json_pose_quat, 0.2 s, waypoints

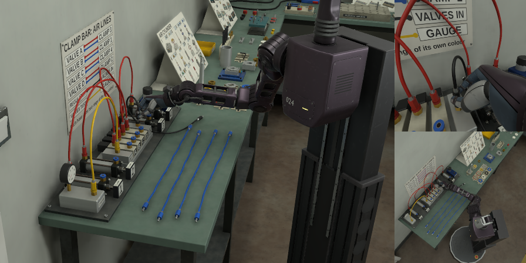R 314 -600 97, 74 -1 -67, 6 -99 9, 1, tips 15 31 104, 13 52 105, 6 38 52, -9 36 47, -17 32 45. Base. Camera 1131 990 924, -50 -74 -45, -84 55 3
{"arm": {"position": [0.314, -0.600, 0.097], "rotation": [0.027, 0.913, 0.047, 0.404], "gripper": 0.001, "thumb": [0.015, 0.031, 0.104], "index": [0.013, 0.052, 0.105], "middle": [0.006, 0.038, 0.052], "ring": [-0.009, 0.036, 0.047], "little": [-0.017, 0.032, 0.045]}, "base": [0.000, 0.000, 0.000]}

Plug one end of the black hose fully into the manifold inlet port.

{"arm": {"position": [0.314, -0.600, 0.094], "rotation": [0.018, 0.916, 0.044, 0.397], "gripper": 0.000, "thumb": [0.013, 0.048, 0.097], "index": [0.016, 0.034, 0.098], "middle": [0.006, 0.037, 0.053], "little": [-0.016, 0.032, 0.045]}}
